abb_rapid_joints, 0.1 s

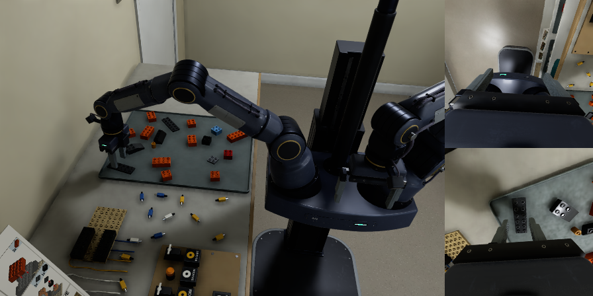R joints 76 36 -29 67 22 61 -2, 37 -746 48, 0 0 -100, -97 22 0, 44. L joints -42 20 10 100 -16 77 58, 308 -21 264, 0 0 -100, 0 -100 0, 110. Torso joints 480. Base. Camera 945 -304 906, -77 -7 -64, -12 99 4
T_ROB_R: MoveAbsJ [76.5,36.2,-28.9,66.5,21.9,61.4,-1.9], vmax, fine, tool0;
T_ROB_R: g_MoveTo 43.6;
T_ROB_L: MoveAbsJ [-42.2,19.8,9.7,99.8,-15.9,77.3,57.7], vmax, fine, tool0;
T_ROB_L: g_MoveTo 110.0;
Set_torso [480.0];
Set_base [0.0,0.0,0.0];

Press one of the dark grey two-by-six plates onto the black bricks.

T_ROB_R: MoveAbsJ [76.8,36.8,-28.8,66.5,22.2,60.9,-2.2], vmax, fine, tool0;
Set_base [-0.2,0.0,0.0];
